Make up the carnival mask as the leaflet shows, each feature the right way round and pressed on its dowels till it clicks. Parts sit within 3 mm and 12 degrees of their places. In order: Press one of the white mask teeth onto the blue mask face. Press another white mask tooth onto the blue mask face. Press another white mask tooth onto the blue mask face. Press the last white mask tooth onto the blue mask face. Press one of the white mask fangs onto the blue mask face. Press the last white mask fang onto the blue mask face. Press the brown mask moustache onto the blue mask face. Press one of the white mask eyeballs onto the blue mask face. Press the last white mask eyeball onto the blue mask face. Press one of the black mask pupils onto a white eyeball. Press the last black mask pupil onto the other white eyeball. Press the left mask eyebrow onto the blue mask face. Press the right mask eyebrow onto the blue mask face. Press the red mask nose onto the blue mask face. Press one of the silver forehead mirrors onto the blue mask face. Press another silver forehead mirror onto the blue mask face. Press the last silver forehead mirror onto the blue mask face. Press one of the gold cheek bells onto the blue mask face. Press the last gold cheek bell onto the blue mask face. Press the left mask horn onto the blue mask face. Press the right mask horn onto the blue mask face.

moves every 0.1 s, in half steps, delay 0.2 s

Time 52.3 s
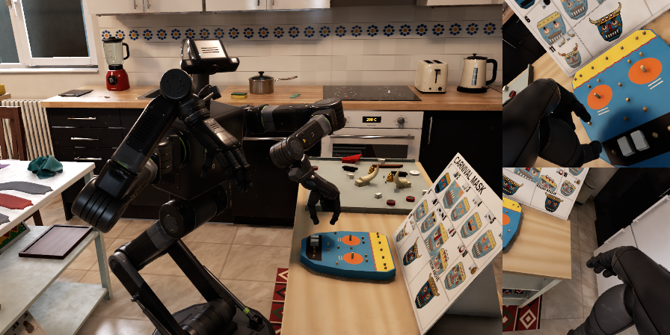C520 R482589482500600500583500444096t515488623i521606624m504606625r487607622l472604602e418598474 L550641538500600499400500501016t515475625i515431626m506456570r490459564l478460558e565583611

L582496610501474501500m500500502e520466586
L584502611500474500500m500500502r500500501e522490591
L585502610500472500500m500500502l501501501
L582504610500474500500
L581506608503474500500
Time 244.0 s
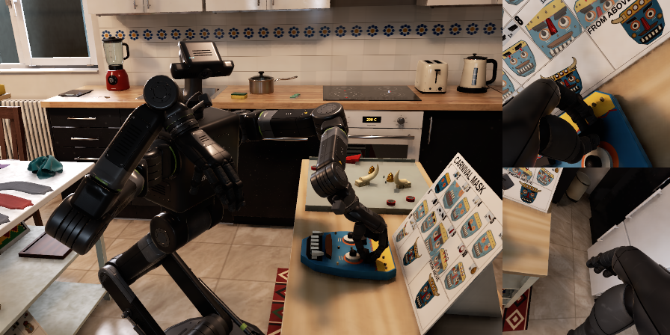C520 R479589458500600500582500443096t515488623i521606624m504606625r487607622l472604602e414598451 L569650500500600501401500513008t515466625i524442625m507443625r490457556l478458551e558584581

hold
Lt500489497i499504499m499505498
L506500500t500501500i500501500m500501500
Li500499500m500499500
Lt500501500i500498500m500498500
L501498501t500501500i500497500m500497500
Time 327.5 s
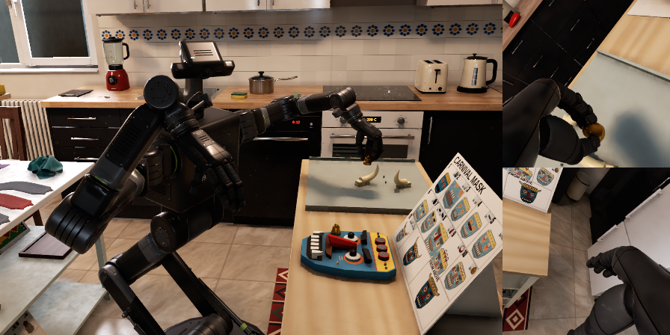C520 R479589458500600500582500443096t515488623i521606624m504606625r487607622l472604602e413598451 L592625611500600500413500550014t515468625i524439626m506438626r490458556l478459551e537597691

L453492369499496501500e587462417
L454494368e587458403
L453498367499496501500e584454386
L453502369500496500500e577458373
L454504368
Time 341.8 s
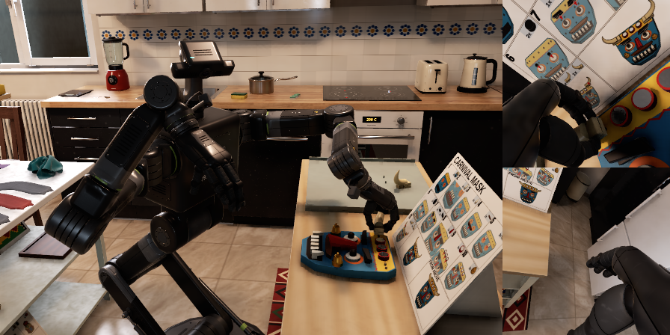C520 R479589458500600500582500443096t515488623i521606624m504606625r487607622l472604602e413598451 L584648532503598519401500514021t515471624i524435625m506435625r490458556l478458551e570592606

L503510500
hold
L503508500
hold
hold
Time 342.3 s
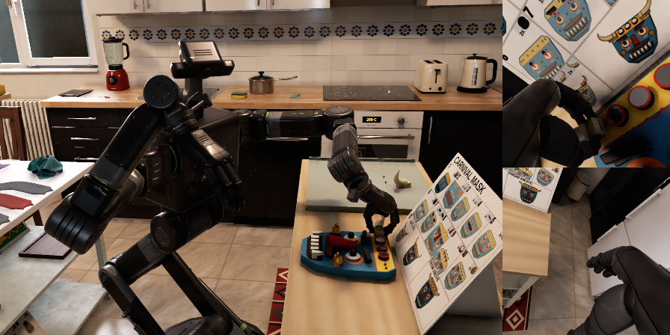C520 R479589458500600500582500443096t515488623i521606624m504606625r487607622l472604602e413598451 L584650532503598519401500515021t515471624i524435625m506435625r490458556l478458551e570593606

hold
L503512500t502480493i498510497r500499500
L503520500
L503520500
L504514501
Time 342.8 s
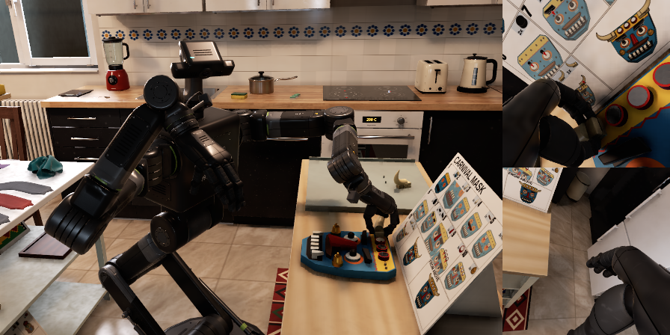C520 R479589458500600500582500443096t515488623i521606624m504606625r487607622l472604602e413598451 L584650532503598519401500515021t515471624i523435625m506435625r490457556l478458551e570593605

L504504501
L504496501
L504494501
hold
hold
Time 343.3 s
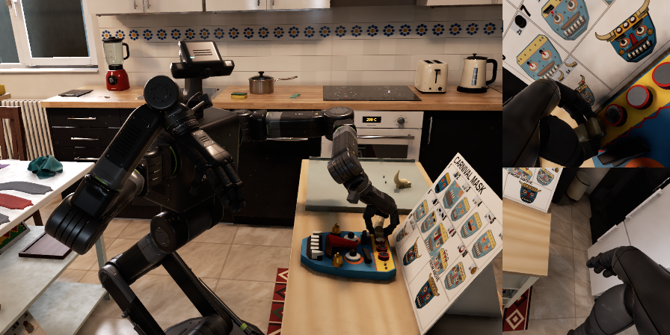C520 R479589458500600500582500443096t515488623i521606624m504606625r487607622l472604602e414598451 L584650532503598519401500515021t515471624i523436625m506435625r490457556l478458551e570593606

L503500500t502484496i499508498m500507498
L503502500t501495499i500503499m500502499
Lt500501500i500499500m500499500
Lt500501500
L503498500t500501500i500498500m500498500
L503492500t500502500i500498500m500498500e497484491
L503476500t500504500i500495500m500495500r500501501l500501501e496472490
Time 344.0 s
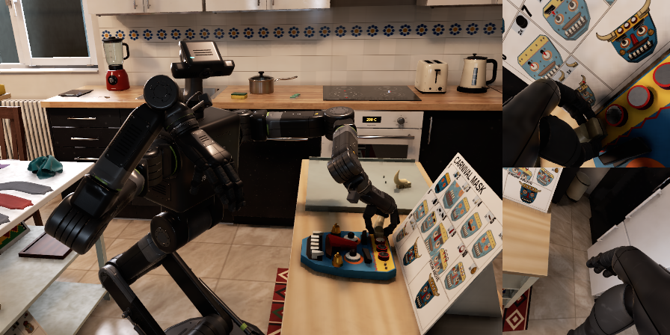C520 R479589458500600500582500443096t515488623i521606624m504606625r487607622l472604602e413598451 L584650532503598519401500515025t515474624i523434625m506434625r490457556l478458551e570593606

L503460503i500496500r500500503e496468493
L508436514500504500500r500501504l501502505
L518420530499510501500r500502507l501501503
L532406553496518501500l501501506
L543402575496524501500r500501505
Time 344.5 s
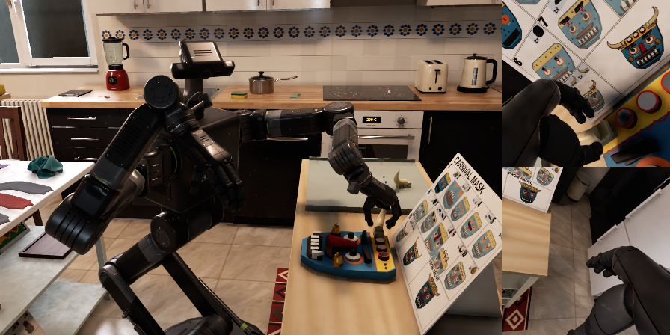C520 R479589458500600500582500443096t515488623i521606624m504606625r487607622l472604602e414598451 L585638534504598519401500517034t515477624i523429625m506429625r490459561l479460555e570587609

L551410595496528501500r500500502l500501504e498464620
L560426609494532503500r500500502e489474631
L564450619496538504500l500500501
L568470624493540504500
L570488628493540504500
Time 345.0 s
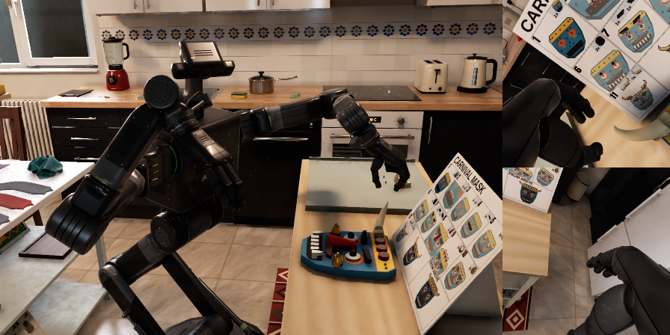C520 R479589458500600500582500443096t515488623i521606624m504606625r487607622l472604602e414598451 L597618556506599514408500540034t515478624i523429625m506429625r490460566l479461560e569581639

L571502629493540504500
L571514626496540504500
L571524626496540504500
L570534625496540504500e454522576
L570542625496540504500
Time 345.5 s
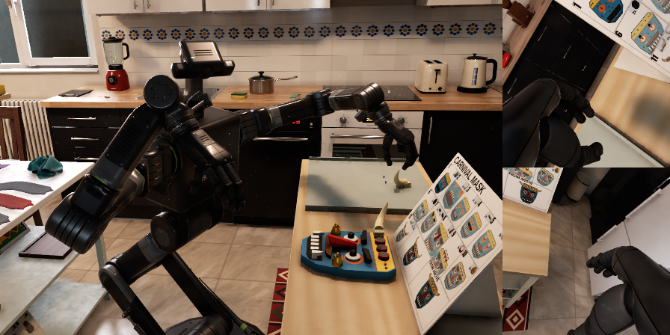C520 R479589458500600500582500443096t515488623i521606624m504606625r487607622l472604602e413598451 L611618583506600507424500565034t515478624i523429625m506429625r490460566l479461560e559590667

L570550622497540506500
L565556615497538506500
L560560604497534506500
L554560595496530504500
L547560582497526503500
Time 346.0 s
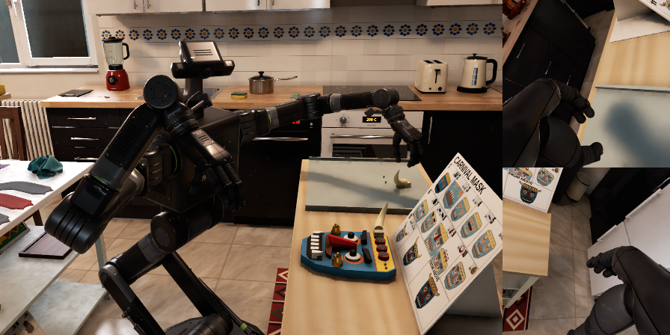C520 R479589458500600500582500443096t515488623i521606624m504606625r487607622l472604602e413598451 L626628611503600502448500585034t515478624i523429625m506429625r490460566l479461560e554595675

L542556571499522501500
L535550555501518501500
L528542543501514501500
L521532527501510501500
L515524519
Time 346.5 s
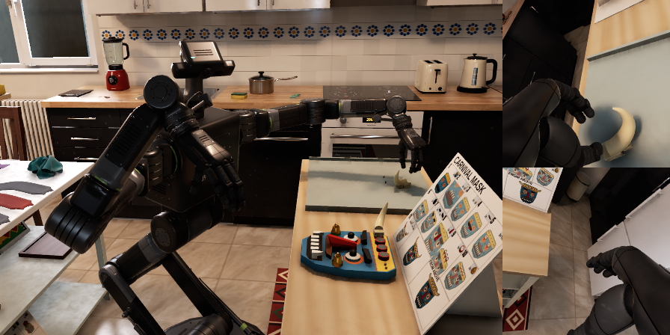C520 R479589458500600500582500443096t515488623i521606624m504606625r487607622l472604602e413598451 L635641628501600500465500594034t515478624i523429625m506429625r490460566l479461560e558598669

L510514510
L508508506500500500500
hold
hold
L506502500
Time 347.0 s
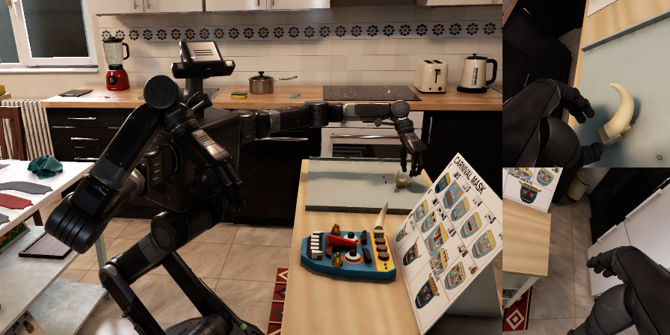C520 R479589458500600500582500443096t515488623i521606624m504606625r487607622l472604602e413598451 L637644631501600500468500595034t515478624i523429625m506429625r490460566l479461560e559599668

L501512499
L494526497e483496528
L492542497500502503500e481500527
L492548497e484502524
L496546499
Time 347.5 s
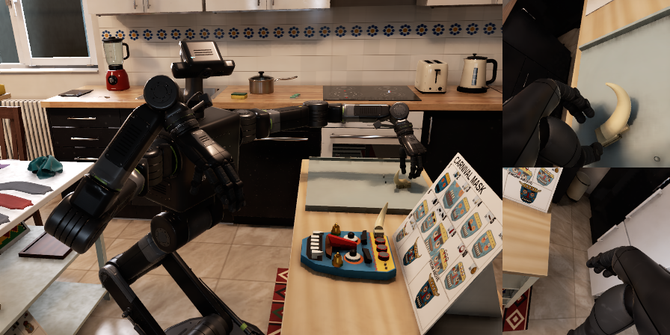C520 R479589458500600500582500443096t515488623i521606624m504606625r487607622l472604602e413598451 L635649631500600500469500595034t515478624i523429625m506429625r490460566l479461560e558599669

L503532500
L504520501
hold
hold
hold
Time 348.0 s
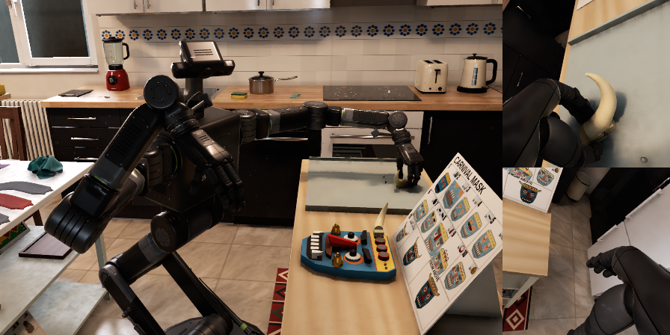C520 R479589458500600500582500443096t515488623i521606624m504606625r487607622l472604602e413598451 L634654630500600500469500595034t515478624i523429625m506429625r490460566l479461560e558601670

hold
hold
L507506501
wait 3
Lt500497500i500502500m500503500
L506504503t500495500i500504500m500505500
L506504503500498500500t500495500i500504500m500505500
Lt500495500i500504500m500505500
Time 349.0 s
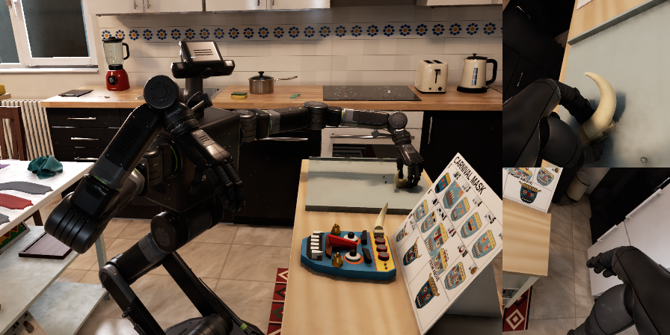C520 R479589458500600500582500443096t515488623i521606624m504606625r487607622l472604602e413598451 L634655630500600500469500595029t515475624i523431625m506431625r490460566l479461560e558601669

L504504501t500495500i500504500m500505500
Lt500501500i500505500m500501500
L504500501t500496499i500501500m500502499
L506492503t501488497i500503499m500505498r500500498l500500498
L507472501t502481495i499506498m500508497r500500497l501500497
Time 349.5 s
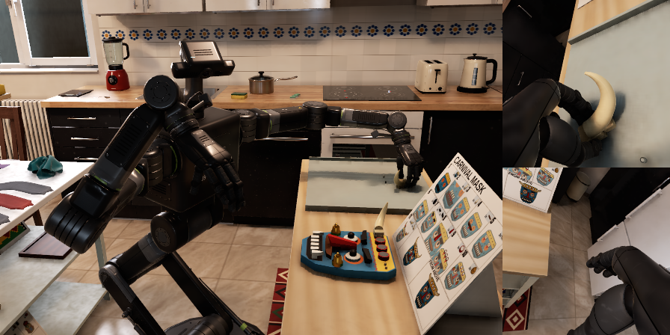C520 R479589458500600500582500443096t515488623i521606624m504606625r487607622l472604602e413598451 L634655630500600500468500595024t515474625i524435626m506435626r490460566l479461560e558601670

L506458500t502480494i499508497m499509496
L506466500t501481494i499510497m499511496r500500497l501499497
L504486501r500500497
Ll500500498
Lr500500497l500500498
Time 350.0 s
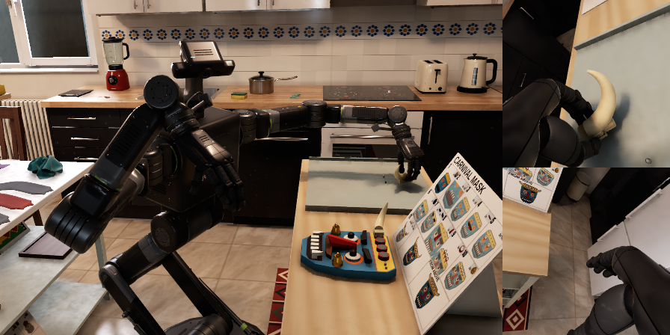C520 R479589458500600500582500443096t515488623i521606624m504606625r487607622l472604602e413598451 L634648630500600500468500595021t516471624i524435625m506435625r490460562l479460555e558599670

hold
L501498493m500510496r500500497l500499498
L496488476500496500500
L485474450500490500500
L475464426500482500500r499499499l500499499
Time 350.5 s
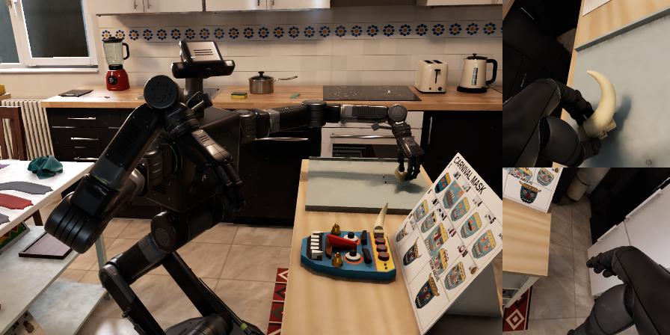C520 R479589458500600500582500443096t515488623i521606624m504606625r487607622l472604602e413598451 L634647629500600500467500595021t515471624i524435625m507435625r491460558l479459553e557599671

L467458406500478500500
L460458394500476500500
L456460384499474501500r500499499l500499499e496478507
L456462378497472500500e504478493
L454466377499472501500
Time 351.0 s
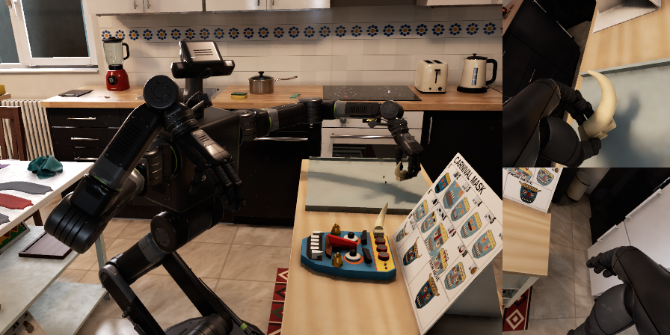C520 R479589458500600500582500443096t515488623i521606624m504606625r487607622l472604602e413598451 L625637607500600501452500588021t515471624i524435625m507435625r490459557l478458552e555596674

L453468375499472501500r500498499
L452474377499472501500
L452476374499472501500
L454480374500470500500e537470427
L453482372500470500500e539466411
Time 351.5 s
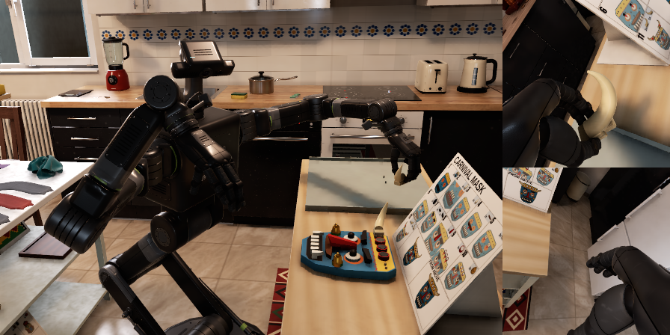C520 R479589458500600500582500443096t515488623i521606624m504606625r487607622l472604602e413598451 L613630577500600500433500574021t515471624i524435625m507435625r490457556l478458551e561593664

L452486374500470500500e536464400
L452490374499472501500e532466387
L452494374499472501500
L452500374500470500500
L450508372500470500500
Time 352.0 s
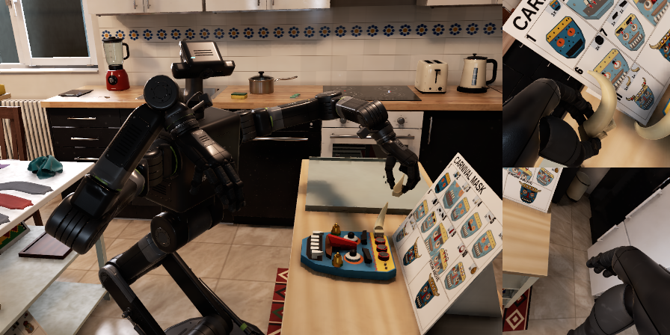C520 R479589458500600500582500443096t515488623i521606624m504606625r487607622l472604602e413598451 L599626544500600500416500555021t515471624i524435625m507435625r490457556l478458551e570586640

L452514371500470500500e498480350
L453520375500472500500e486482351
L454528379499474499500e474488351
L457538388499476499500
L461548398500476500500
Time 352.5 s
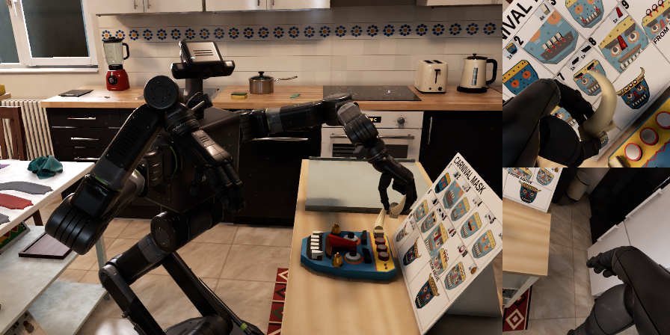C520 R479589458500600500582500443096t515488623i521606624m504606625r487607622l472604602e413598451 L588629517500600500407500536021t515471624i524435625m507435625r490457556l478458551e569583607

L467554412500480500500
L472556429499484501500
L479556445497488500500
L486548460499490499500
L492540474
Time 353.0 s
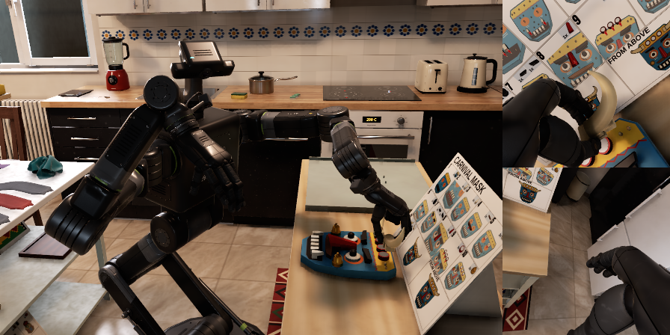C520 R479589458500600500582500443096t515488623i521606624m504606625r487607622l472604602e414598451 L580641497500600500402500520021t515471624i524435625m507435625r490457556l478458551e561589583

L496528484500496500500
L500520492
Lt502481494i498509497
hold
hold
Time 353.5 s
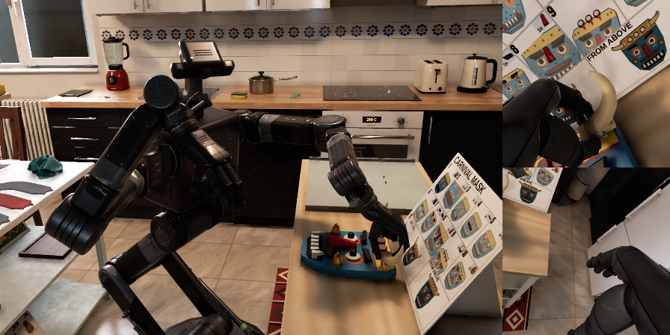C520 R479589458500600500582500443096t515488623i521606624m504606625r487607622l472604602e414598451 L578647493500600500401500517021t516471624i524435625m507435625r490457556l478458551e558593578

hold
hold
L501502499
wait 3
L501506501e493490490
L503510500500498500500
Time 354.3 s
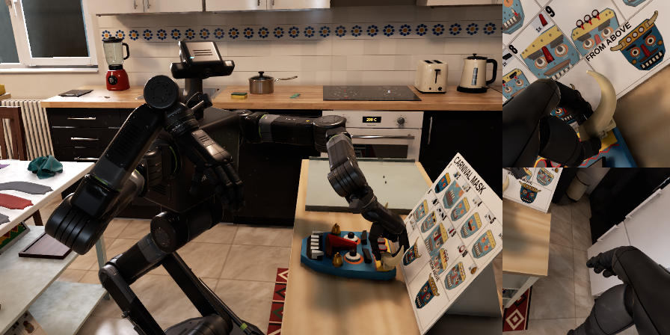C520 R479589458500600500582500443096t515488623i521606624m504606625r487607622l472604602e414598451 L578647493500600500402500517021t516471624i523435625m507435625r490457556l478458551e558593578

L504512501
L504512501
L504512501
L503510500
hold
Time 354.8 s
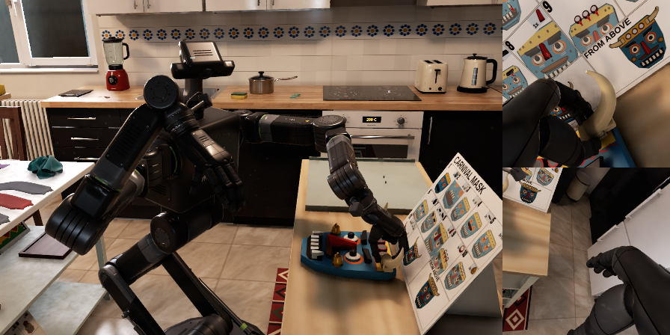C520 R479589458500600500582500443096t515488623i521606624m504606625r487607622l472604602e414598451 L578649493500600500401500516021t516471624i523435625m507435625r490457556l478458551e558593578

hold
hold
L501514501
L501522501t501480493i499510497
L503520500
hold
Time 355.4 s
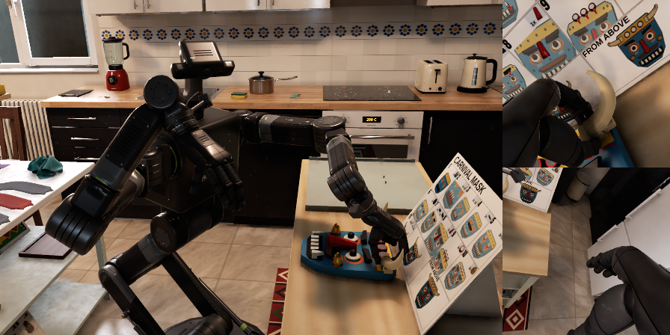C520 R479589458500600500582500443096t515488623i521606624m504606625r487607622l472604602e414598451 L578650493501600500401501516021t516471624i523435625m507436625r490457556l478458551e558594577

L503506500
L501496501
L501494501
hold
hold
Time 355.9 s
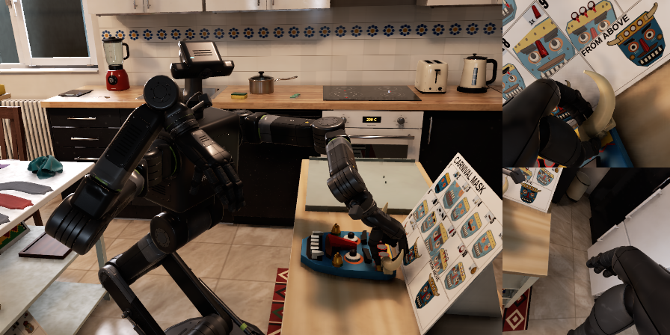C520 R479589458500600500582500443096t515488623i521606624m504606625r487607622l472604602e414598451 L578650493500600500401500516021t516471624i524435625m507436625r490457556l478458551e558594577

L501500501t501484495i499507498m499508497
L503502500t500495499i500503499m500503499
Lt500501500i500499500m500499500
Lt500501500i500499500m500499500
L501498501t500501500i500498500m500498500
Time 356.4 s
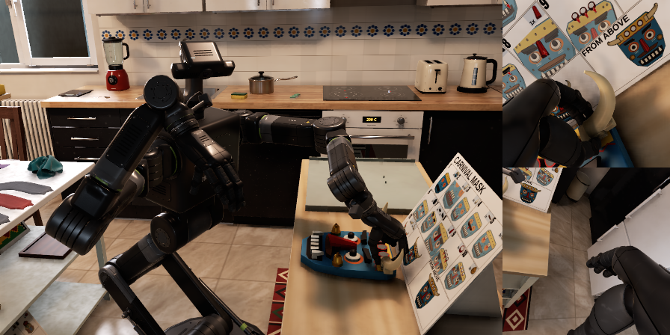C520 R479589458500600500582500443096t515488623i521606624m504606625r487607622l472604602e414598451 L578650493500600500401500516023t516472624i524434625m507435626r490457556l478458551e558594577

L503492500t500502500i500498500m500498500
L503476500t500505500i500495500m500495500r500501501l500501501
L503460503r500501502l501502504
L499440507t499503500i500498500r500502506l500501503
L494428514r500501504l501502505e497450508
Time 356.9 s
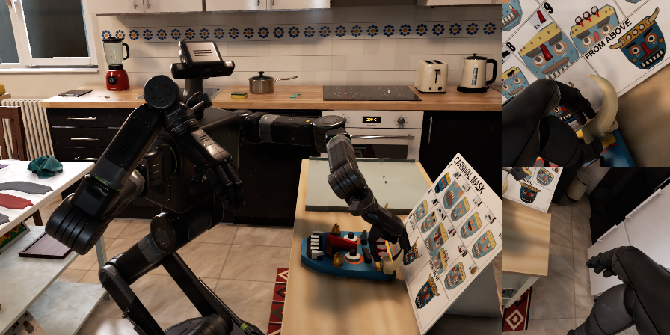C520 R479589458500600500582500443096t515488623i521606624m504606625r487607622l472604602e414598451 L578646493500600500401500516033t516477624i524429625m507429626r490458557l478459552e558592578

L486412525r500501507l500501503e500442514
L478402538r500501505l500500503e501434521
L470400546r500501503l500500502e503436531
L466404553r500500502
L461416560r500500501l500500501
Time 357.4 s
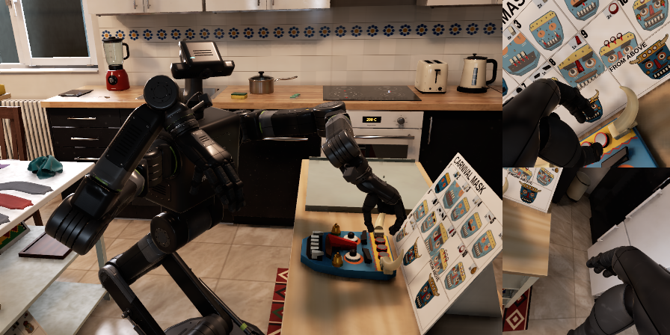C520 R479589458500600500582500443096t515488623i521606624m504606625r487607622l472604602e414598451 L573622501501600499401501516034t515478624i524429625m507428626r490460565l478460558e560580584

L458426563l500500501
L461442560
L464458555e497460528
L474478542e496470518
L483492531l501501501e493474510
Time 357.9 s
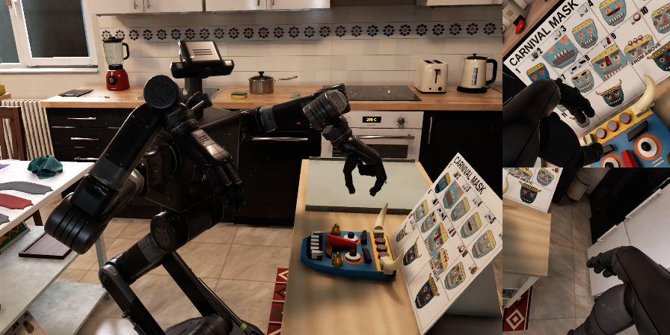C520 R479589458500600500582500443096t515488623i521606624m504606625r487607622l472604602e413598451 L564608513501600499401501516034t515478624i524429625m507428626r490460566l478460559e562571595

L493500515e492480500
Le492486491
hold
hold
hold
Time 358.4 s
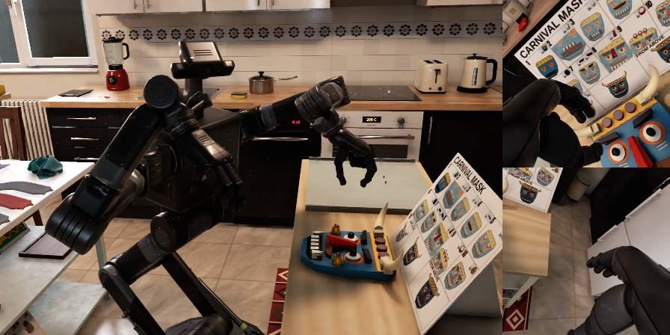C520 R479589458500600500582500443096t515488623i521606624m504606625r487607622l472604602e413597451 L561606518500600500401500516034t515478624i524429625m507428626r490460566l479461560e562568598

L504502501
hold
hold
hold
hold
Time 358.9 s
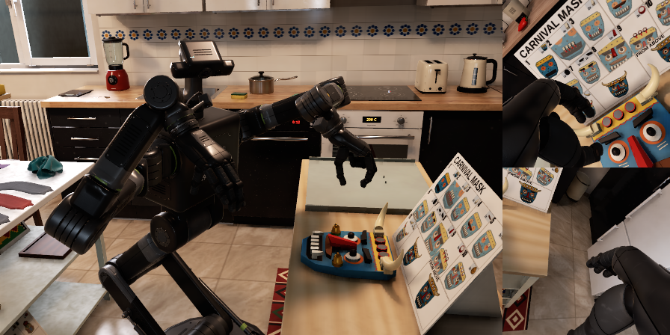C520 R479589458500600500582500443096t515488623i521606624m504606625r487607622l472604602e413598451 L561607518500600500401500516034t515478624i524429625m507428626r490460566l479461560e562568598

hold
hold
hold
hold
hold
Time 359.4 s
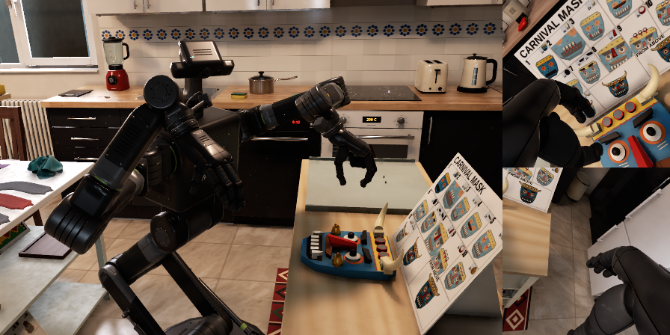C520 R479589458500600500582500443096t515488623i521606624m504606625r487607622l472604602e413598451 L561607518500600500401500516034t515478624i524429625m507428626r490460566l479461560e562568598

done
